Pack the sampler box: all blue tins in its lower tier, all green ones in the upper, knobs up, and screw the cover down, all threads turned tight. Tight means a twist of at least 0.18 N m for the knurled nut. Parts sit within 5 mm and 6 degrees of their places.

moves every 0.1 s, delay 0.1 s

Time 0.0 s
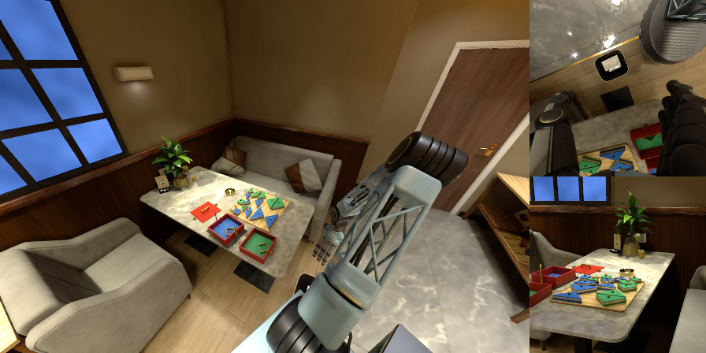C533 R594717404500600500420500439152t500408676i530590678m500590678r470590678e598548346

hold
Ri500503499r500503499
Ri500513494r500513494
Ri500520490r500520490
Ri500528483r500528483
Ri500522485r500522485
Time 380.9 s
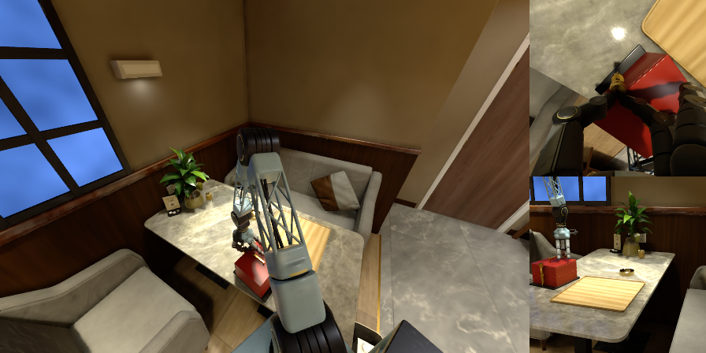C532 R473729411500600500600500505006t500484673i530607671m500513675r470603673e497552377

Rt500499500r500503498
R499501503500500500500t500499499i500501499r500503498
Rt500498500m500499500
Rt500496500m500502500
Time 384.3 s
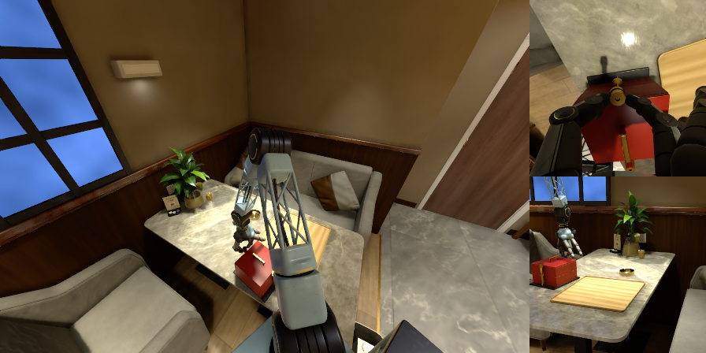C533 R473729414500600500578500563023t500475676i530624657m500521678r470620661e506554381

R500500500500504500500t500522491i500492506m500470486r500494505
R500499500500514500500t500522491i500492506m500470486r500494504
R500499500500524500500i500492506r500496503
R500499499500528500500i500492505r500497502
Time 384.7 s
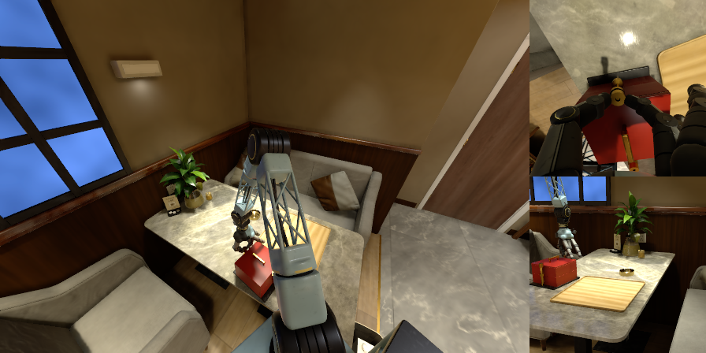C533 R473730414500600500580500560019t500478675i530616664m500520677r470613667e505554381

R500499499500529500500i500492505r500495503e490498496
R500499501500529500500i500492505r500497502
R500499502500526500500i500492505r500497502
R500499503500516500500i500492505r500496502
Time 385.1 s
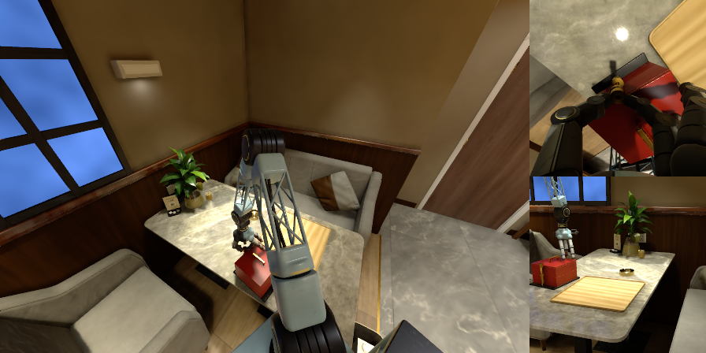C532 R473730413500600499598500519017t500479675i530606671m500519677r470607671e501553379

Ri500494503r500498501
Rm500474488r500498501
Rt500518492m500475488r500497501
Rt500517493i500498501
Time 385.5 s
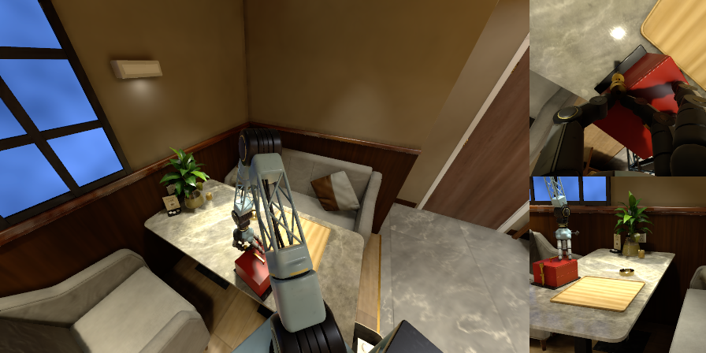C532 R474730413500600499600500505007t500484674i530598675m500514675r470604672e499553378

Rt500511495m500484493r500499501
Rt500502499i500499500m500496499r500503499
Rt500499500i500501499m500500499
Rt500499500m500500499
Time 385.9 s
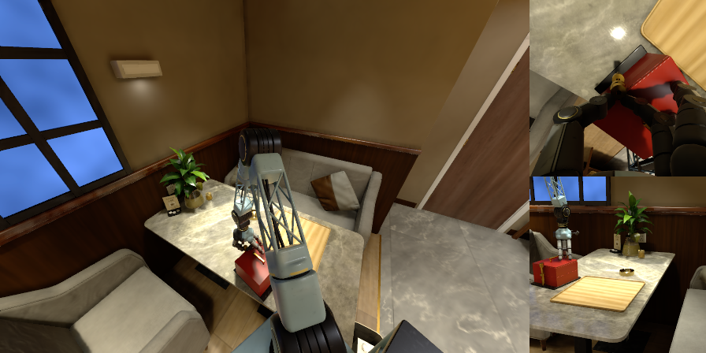C533 R473729413500600499600500505009t500483674i530596676m500515676r470604673e499553378

Rt500499500
Ri500501500m500500499
Rt500496500m500502500
Rt500490500i500511494m500509501r500508494
Rt500485501i500517490m500514502r500514490
Rt500488501i500518489m500514502r500516488
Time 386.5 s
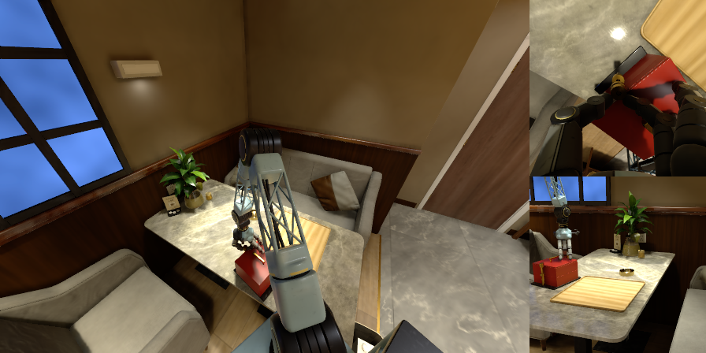C533 R473729413500600499600500505018t500478674i530600674m500520676r470605672e499553378

Rt500494501i500516489m500506502r500512490
Ri500511491r500508494
R500499501
R501498504i500505496r500503498
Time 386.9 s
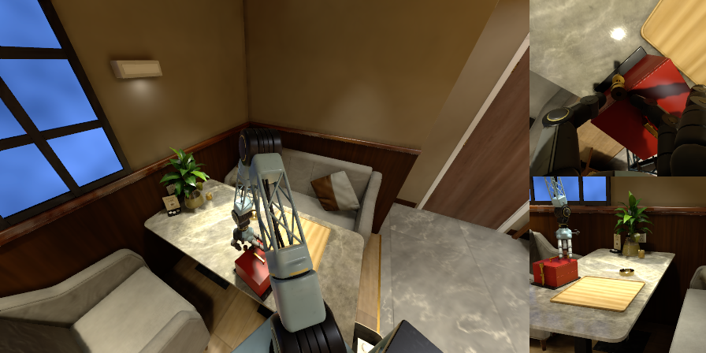C533 R473729413500600499600500505040t500468675i530620661m500531678r470622659e499553378

R502498506500497500500m500499500
R502499505500486500500
R501500503500475500500
R500500502500467500500
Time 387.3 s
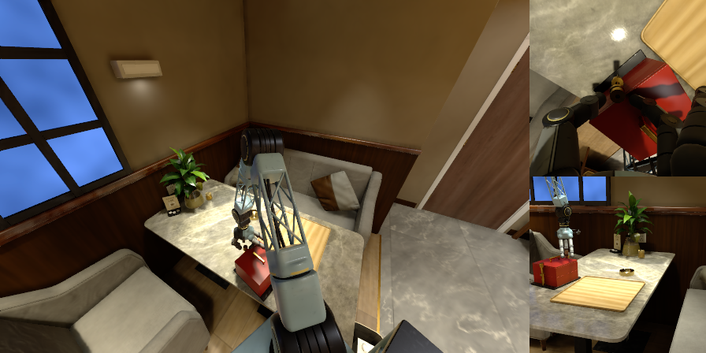C533 R474729415500600499599500513039t500468675i530624657m500530678r470625657e501553379

R499500500500465500500e517503506
R499500499500469501500
R500500499500477501500
R500500500500488500500
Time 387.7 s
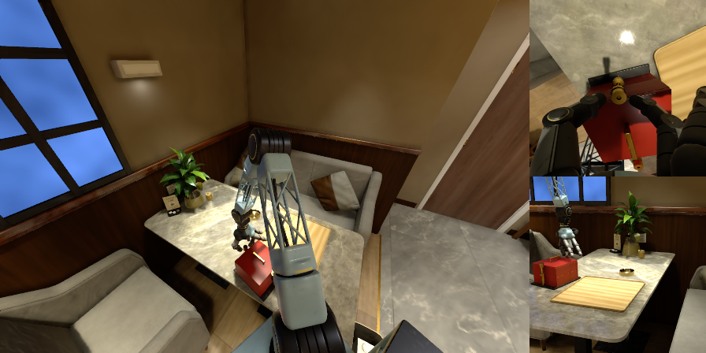C533 R473729415500600499582500557039t500468675i530625657m500530678r470625657e507554381

R499500500500496500500
hold
hold
hold
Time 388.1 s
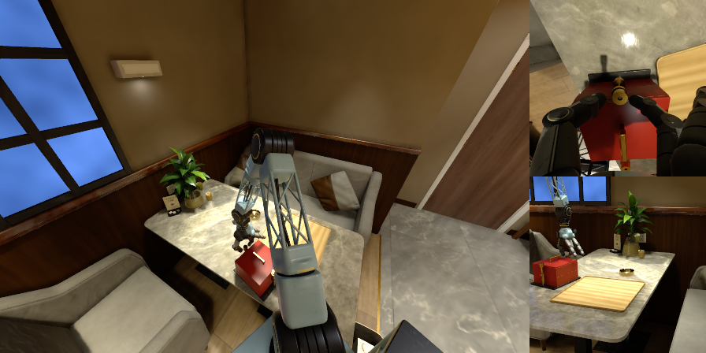C533 R473729416500600499575501566039t500468675i530625657m500530678r470625657e509554382

hold
R501500502500498500500
R503500504500495500500
R502500504500486500500
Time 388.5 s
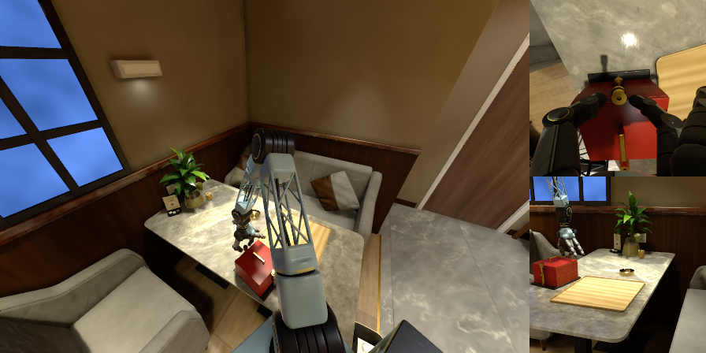C533 R474729416500600499574501567039t500468675i530625657m500530678r470625657e509554382

R500500502500476500500
R499500501500469500500e517505506
R500500501500466500500
R499500500500470500500
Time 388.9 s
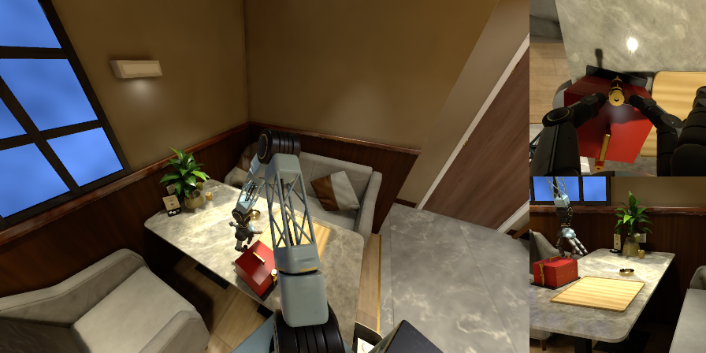C533 R474729417500600500546500589039t500468675i530625657m500530678r470625657e514556384

R499500499500477500500
R499500499500487500500
hold
hold
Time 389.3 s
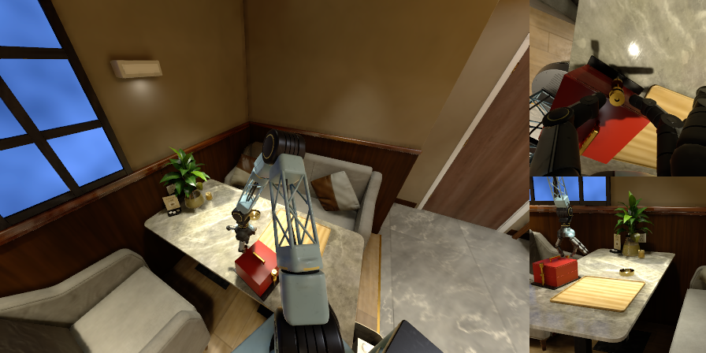C533 R473729417500600500519500598039t500468675i530625657m500530678r470625657e518557385

hold
Rt500501501m500498500
R500500500t500501500i500499500m500497499
R500501500t500507499i500496503m500488497r500498502
Rt500501500i500501500m500499500r500500499
Rt500506499i500498502m500493499r500499501
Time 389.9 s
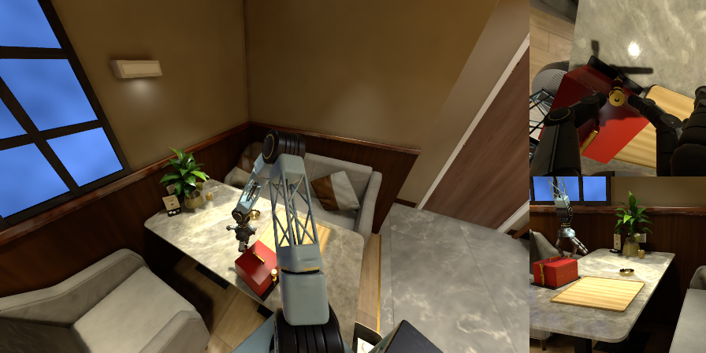C533 R473729417500600500520500598033t500469676i530623658m500526677r470624657e518558385

Rt500500501i500502499m500502501r500501499
Rt500504500m500498501r500503497
Rt500504500m500497501
Rt500505500
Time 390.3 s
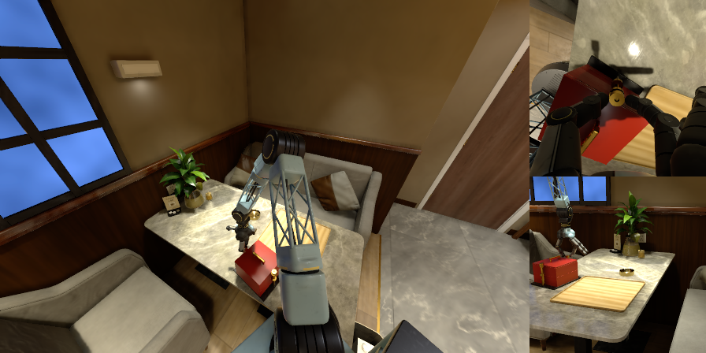C533 R473729417500600500520500598027t500473676i530625657m500523677r470622659e518558385

Rt500499500m500495500
Rt500504499m500493498r500503497
Rt500513495i500496503m500481492r500499500
Rt500521492i500492507m500471486r500496503
Rt500522491i500492506m500469485r500494505
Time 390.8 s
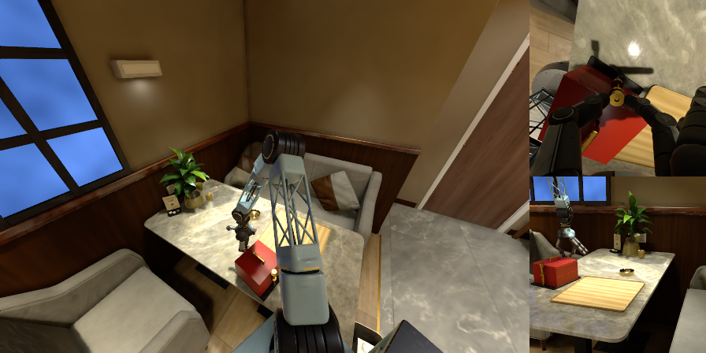C533 R473729417500600500520500598021t500475676i530624658m500520678r470620661e518558385

R500499500500502500500i500492506m500469485r500495504
R500499500500513500500i500492506r500496503e498498499
R500499501500526500500i500492505r500496502
R500499501500532500500i500492505r500497502
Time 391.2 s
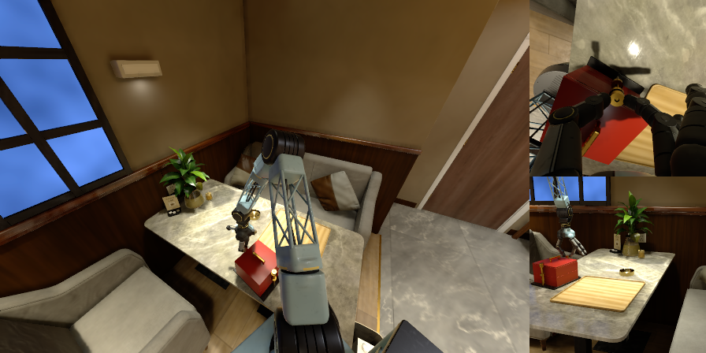C533 R473729417500600499527500596019t500476675i530614666m500519677r470612668e517558385

R500499501500533500500i500492505r500498501
R501499500500533500500i500492505r500495503
R502500500500530500500i500492505r500495503
R503500499500518500500
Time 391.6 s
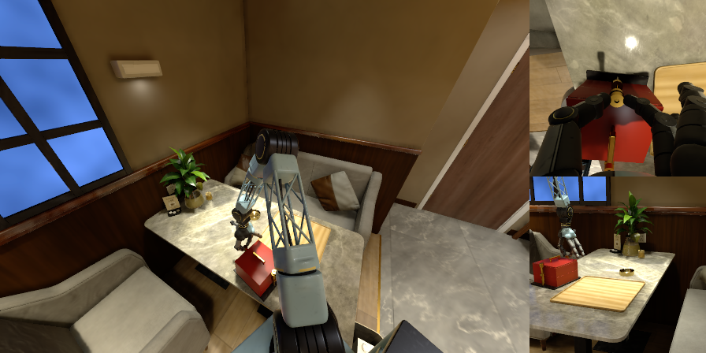C533 R473729417499600499567501575019t500477675i530604672m500519678r470607670e511556383

R503500498500507499500i500497501r500496502
hold
hold
Rt500515495i500499500m500476490r500499501
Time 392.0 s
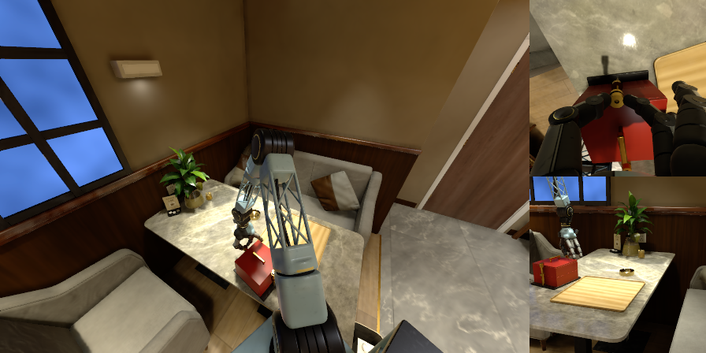C533 R473729417499600499578501563019t500477675i530598675m500519678r470602673e509555382

Rt500505498m500491497r500501500
Rt500499500i500500501m500501500
Ri500501500
Rm500501500
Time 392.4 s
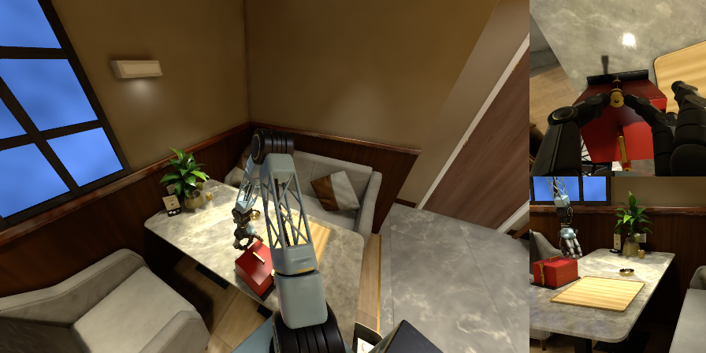C533 R473729417500600499578501563021t500475675i530597675m500520678r470602674e509555382

R501500499t500500499
Rt500498500m500503500
Rt500496500m500505500
Rm500504500
Rm500502500
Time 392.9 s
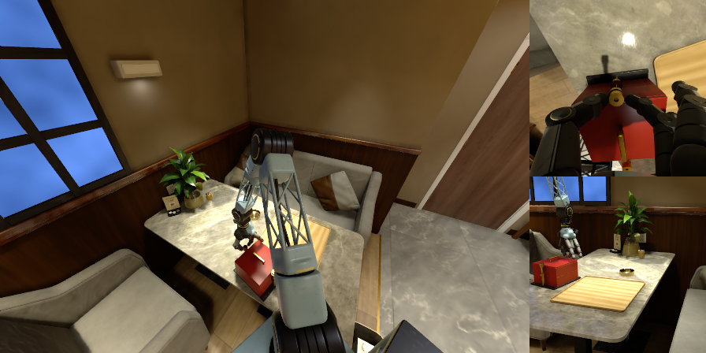C533 R474729417500600499578500563029t500472675i530598675m500524678r470602674e508555382

Ri500512493m500502500r500509494
R500500500i500516490m500502500r500515490
Rt500500501i500520487
Ri500516489r500510492
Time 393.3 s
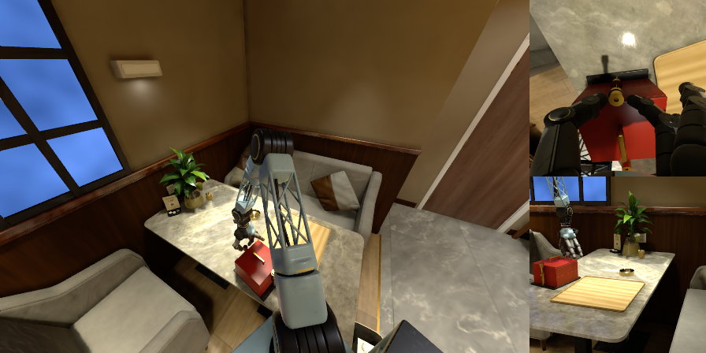C533 R474729417500600499578500563033t500470675i530610668m500526678r470613667e508555382

Ri500511491m500501500r500506495
Rr500508493
Ri500504496r500509492
R500500500501500500500i500505496
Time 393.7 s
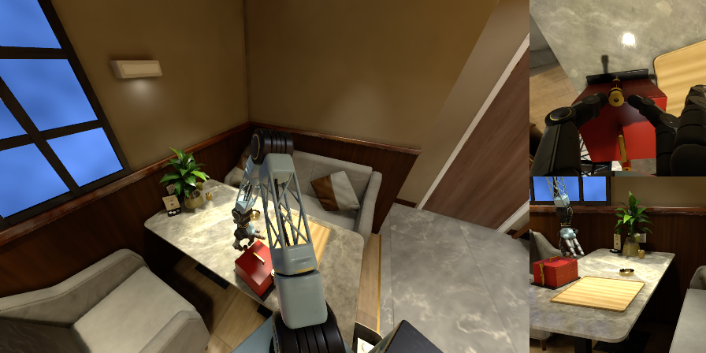C533 R474729417500600499578500563034t500470676i530620662m500527678r470620661e508555382

Re502499500
R500499499r500504496
R500499500
R500498500
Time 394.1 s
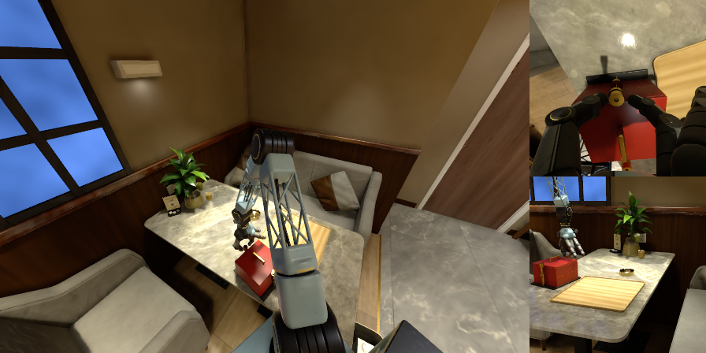C533 R474729417500600500578500563034t500470676i530624657m500528678r470622660e508555382

R499496500r500503497
R500492500t500499500m500501500
R501485500t500495500m500505500
R501478500t500492500m500508500
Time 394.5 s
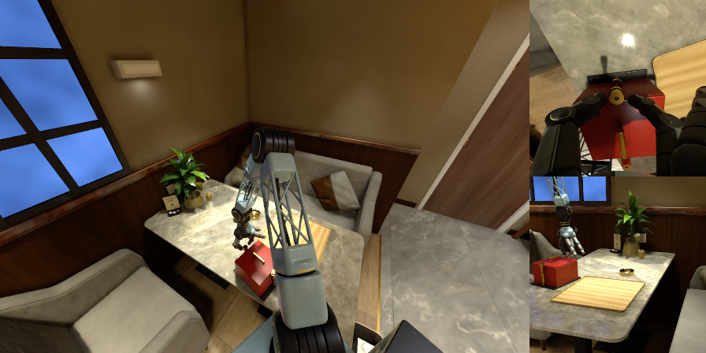C533 R474726417500600500578500563035t500470676i530625657m500528678r470621660e509553381

R500465500t500489500m500511500r500503497
R498455501t500488500m500511500
R499452500t500488500m500512500
R500457499t500487500m500512500r500503497e519476478
